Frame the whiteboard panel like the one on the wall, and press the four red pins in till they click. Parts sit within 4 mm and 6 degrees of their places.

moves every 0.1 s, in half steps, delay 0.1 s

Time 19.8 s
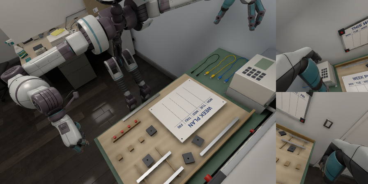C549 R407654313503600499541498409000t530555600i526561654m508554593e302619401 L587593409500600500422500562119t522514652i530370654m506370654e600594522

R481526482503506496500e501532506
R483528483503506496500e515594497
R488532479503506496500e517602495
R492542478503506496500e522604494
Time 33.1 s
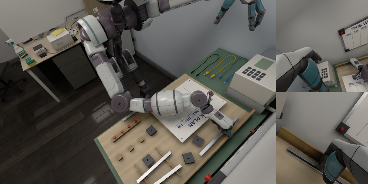C549 R584710340521594474558467426000t530555600i526561654m508554593e441683386 L587593409500600500422500562119t522514652i530370654m506370654e600594522

R492498511506492503500
R492498509504492503500
R492500509503492505500
R490500508503492505500i500499500
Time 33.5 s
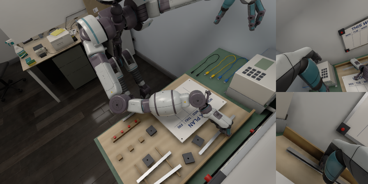C549 R582710342520595478563470429000t530555600i526559653m508554593e439682384 L587593409500600500422500562119t522514652i530370654m506370654e600594522

R491498506504492503500
R491500506506492503500i500499500
R492500509506492503500i499500500
R492500509503492505500i500499500
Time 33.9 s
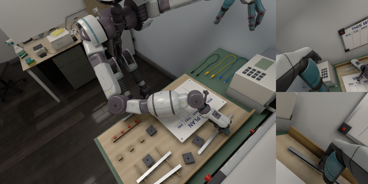C549 R581710344519596482568474432000t530555600i526560654m508554593e436682383 L587593409500600500422500562119t522514652i530370654m506370654e600594522

R492500509503492505500
R492498509504492503500
R492498509506492503500
R490500508506492503500
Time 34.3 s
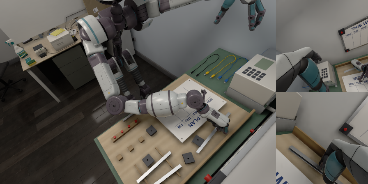C549 R579710346517597485573477436000t530555600i526560654m508554593e434681381 L587593409500600500422500562119t522514652i530370654m506370654e600594522

R493498507504492503500
R493496507504494503500
R495488505504494503500i500499500
R498482502
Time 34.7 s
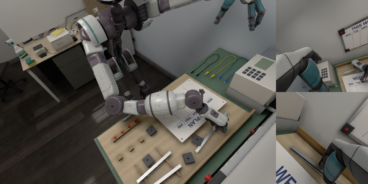C549 R577709348516598488577480439000t530555600i526560654m508554593e433680380 L587593409500600500422500562119t522514652i530370654m506370654e600594522

R500478500
R500486500
hold
hold
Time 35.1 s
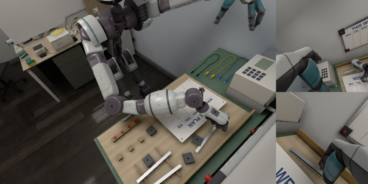C549 R577706348516598489577481440000t530555600i526560654m508554593e433678379 L587593409500600500422500562119t522514652i530370654m506370654e600594522

R496476509506500509500i500499500
R493450517513500517500
R494436521515500519500e532450482
R492448519515500519500e529454485
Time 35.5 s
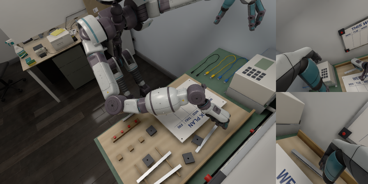C549 R576700350509599494579490439000t530555600i526559653m508554593e435675378 L587593409500600500422500562119t522514652i530370654m506370654e600594522

R496466511
R499486504
hold
hold
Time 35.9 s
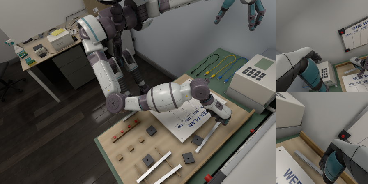C549 R574694353502600499579498439000t530555600i526559653m508554593e439669376 L587594409500600500422500562119t522514652i530370654m506370654e600594522

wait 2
Rt500500503i500503501m500500501
Rt498498521i498521505m499501514
Rt495478546i499543505m498513538
Rt493443549i502557501m497548556
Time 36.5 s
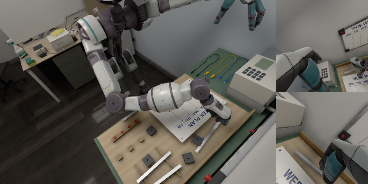C549 R574694353502600499579498439000t530555605i525565655m508554596e439669376 L587593409500600500422500562119t522514652i530370654m506370654e600594522

Rt494438531i505550495m498571545
Rt496452508i505530494m499553523
Rm500530503
Rt499492498m500513499
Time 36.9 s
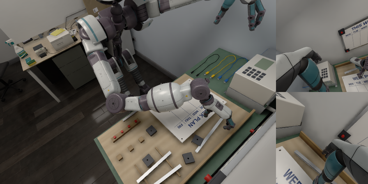C549 R574694353502600499579498439105t522494654i528622656m505617655e439669376 L587593409500600500422500562119t522514652i530370654m506370654e600594522

hold
Rt500504501i501503499m500498500
Rt500508501i500500499m500491500
Rt500511501i500496499m500488500
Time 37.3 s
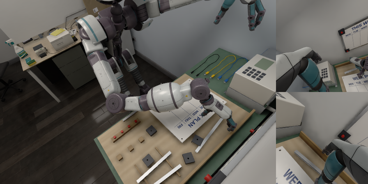C549 R574694353502600499579498439118t521487652i530624655m505628654e439669376 L587593409500600500422500562119t522514652i530370654m506370654e600594522

Rt500511500i500494499m500489500
Rt500511500m500489500
Rt500511500i500494499m500489500
Rt500511500i500492500m500489500
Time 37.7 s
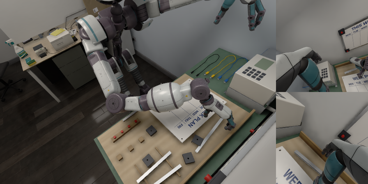C549 R574694353502600499579498439093t521501653i530617655m505613654e439669376 L587593409500600500422500562119t522514652i530370654m506370654e600594522

Rt500511500i500490500m500489500
Rt500511500i500490500m500489500
Rt500510500i500489500m500489500
Rt500509500i500489500m500489500
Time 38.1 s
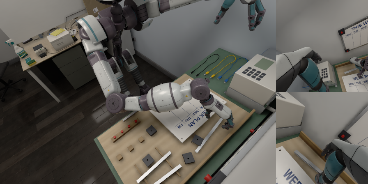C549 R574694353502600499579498439068t521515653i529606655m505600654e439669376 L587593409500600500422500562119t522514652i530370654m506370654e600594522

Rt500509500i500489500m500489500
Rt500509500i500489500m500489500
Rt500509500i500489500m500489500
Rt500509500i500489500m500495500
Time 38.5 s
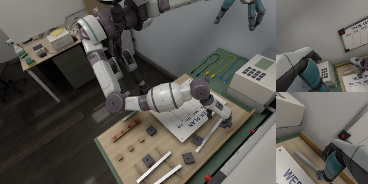C549 R574694353502600499579498439043t521526653i529592655m505586654e439669376 L587593409500600500422500562119t522514652i530370654m506370654e600594522

Rt500509500m500496500
Rt501508498i500494498m500496499
Rt500499500i500499500m500499500
Rt499500500i500497500
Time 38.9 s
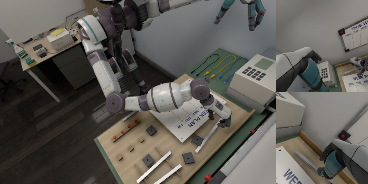C549 R574694353502600499579498439023t522536653i529581654m506578654e439669376 L587593409500600500422500562119t522514652i530370654m506370654e600594522

Rt500503500i500498500m500499500
Rt502524493i500486495m501492497
Rt500501500i500499500m501500500
Rt500504499i500498500m500499500
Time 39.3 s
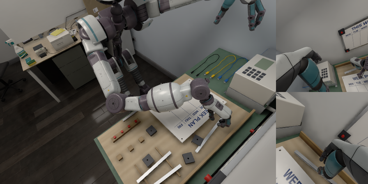C549 R574694353502600499579498439019t521538653i529578654m506577654e439669376 L587593409500600500422500562119t522514652i530370654m506370654e600594522

Rt499488504i500506503m500505502
hold
hold
Rt500498500
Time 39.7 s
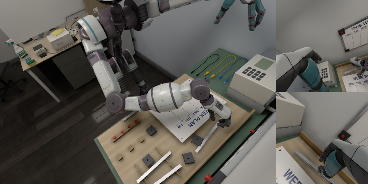C549 R574694353502600499579498439017t521540653i529577654m506577654e439669376 L587593409500600500422500562119t522514652i530370654m506370654e600594522

hold
hold
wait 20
R500512492500508500500
R497526483500516500500
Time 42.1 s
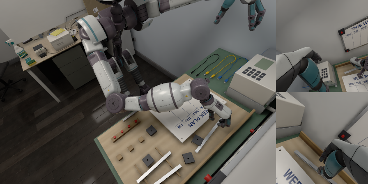C549 R574694353502600499579498438020t521538653i529578655m506578654e439669376 L587593409500600500422500562119t522514652i530370654m506370654e600594522

R497542481500520500500
R497550481500518500500
R498554487500512500500
R499550496
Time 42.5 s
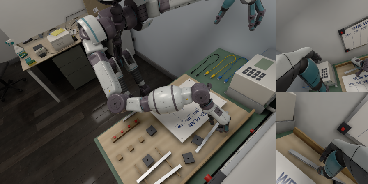C549 R574703349502600500570499429020t521538653i529578655m506578654e440672378 L587593409500600500422500562119t522514652i530370654m506370654e600594522

R500542502
R500530500e497506504
R500516500
R500506500
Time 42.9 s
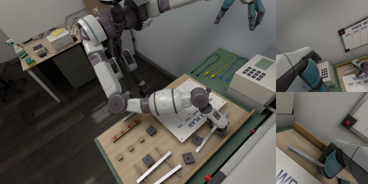C549 R574711348502600500569498428020t521538653i529578655m506578654e439676380 L587593409500600500422500562119t522514652i530370654m506370654e600594522

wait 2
Rt500502500i500497500m500497500
Rt500504500i500495500m500495500
Ri500494500
Rt500504500i500494500m500495500
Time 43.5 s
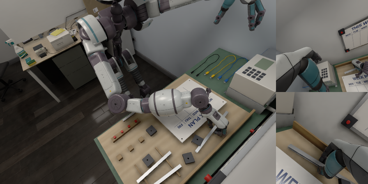C549 R574711349502600500569498428016t521539653i529576655m506576655e439676380 L587593409500600500422500562119t522514652i530370654m506370654e600594522

Rt501500500i500499500m500495500
Rt500501499i500498499m500499499
Rt501507498i500495498m500499499
Rt501513496i500492497m500498498
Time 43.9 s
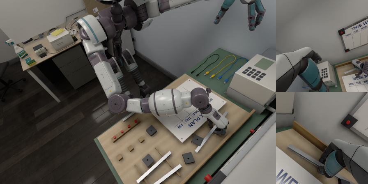C549 R574711349502600500569498428013t521539653i529573655m506572655e439676380 L587593409500600500422500562119t522514652i530370654m506370654e600594522

Rt501516496i500490497m500496498
hold
hold
hold
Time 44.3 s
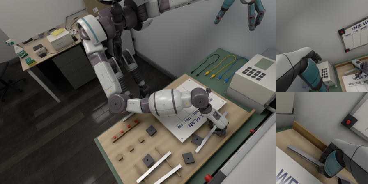C549 R574711349502600500569498428010t521541653i530571655m506572654e439676380 L587593409500600500422500562119t522514652i530370654m506370654e600594522

R500486498
R500466498
R502434498
R502412500500498500500
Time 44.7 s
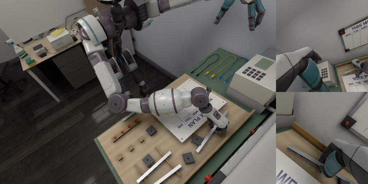C549 R574708348502600500569498428010t521541653i530572655m506573654e439675379 L587593409500600500422500562119t522514652i530370654m506370654e600594522

R509412504500490500500
R515440505500480502500e511464484
R518496503500480500500e505486493
R512546500500486500500
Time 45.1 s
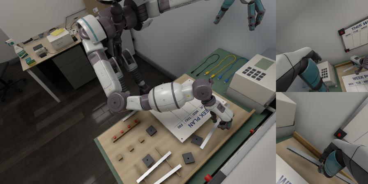C549 R576692349502600499574498433010t521541653i530572655m506573654e442668376 L587593410500600500422500562119t522514652i530370654m506370654e600594522

R506568501
R502552500
R498528500500498500500
R498510502
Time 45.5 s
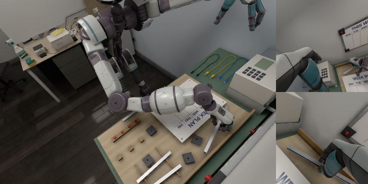C549 R578702349502600500578499438010t521541653i530572655m506573654e442671378 L587593409500600500422500562119t522514652i530370654m506370654e600594522

hold
hold
R494504509500504498500
R488506518502506498500
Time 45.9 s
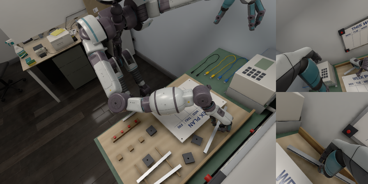C549 R577704349502600500579498439010t521541653i530572655m506573654e441672378 L587593409500600500422500562119t522514652i530370654m506370654e600594522

R488508520
R491504515
R494506509
R495508505
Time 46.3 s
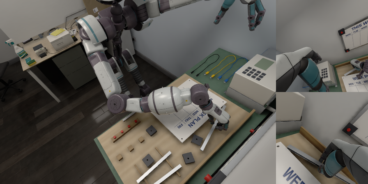C549 R575705353503600500577498437010t521541653i530572655m506573654e439674379 L587593409500600500422500562119t522514652i530370654m506370654e600594522

R495506505
R495502505500498500500
R495498507500496500500
R495496505500494500500
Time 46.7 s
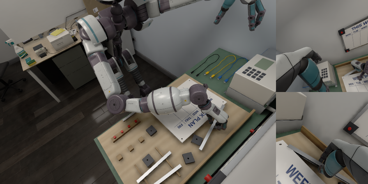C549 R574706354503600500578498437010t521541653i530572655m506573654e438675379 L587593409500600500422500562119t522514652i530370654m506370654e600594522

R497498504
hold
hold
hold
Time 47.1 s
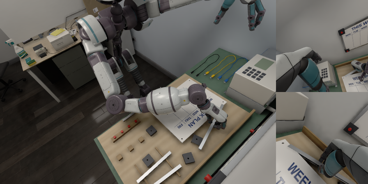C549 R574706355503600500579498439010t521541653i530572655m506573654e437675379 L587593409500600500422500562119t522514652i530370654m506370654e600594522

Rt501510497i500492497m500497499
Rt500503499i500497499m500499499
Rt500499500i500501500m500501500
hold
Ri500501500m500501500
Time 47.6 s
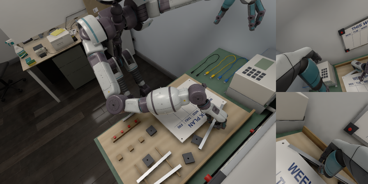C549 R574706355503600500579498439012t521540653i530573655m506573654e437675379 L587593409500600500422500562119t522514652i530370654m506370654e600594522

Rt500499500i500501500m500501500
Rt500497500i500503500m500503500
Rt500495500i500504500m500504500
Rt500497500i500504500m500504500
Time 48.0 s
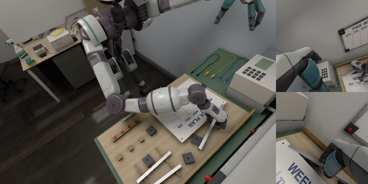C549 R574706355503600500579498439016t521539653i530575655m506575654e437675379 L587593409500600500422500562119t522514652i530370654m506370654e600594522

Rt500499500i500504500
Rt500501500
Ri500501499
R500500500502500502500
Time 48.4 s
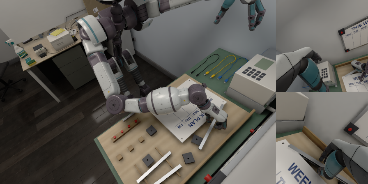C549 R574706355503600500579498439023t521536653i530579655m506579654e437675379 L587593409500600500422500562119t522514652i530370654m506370654e600594522

R503500496508500510500
R507498493515500519500
R510498490521502530500
R512500492525502537500
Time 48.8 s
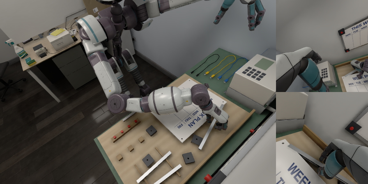C549 R574706354496600506579507439022t521536653i530579654m506579654e441672379 L587593409501600500422500562119t522514652i530370654m506370654e600594522

R512498492527500538500
R509498494526500535500
R502498498519502528500
R497498504513506519500
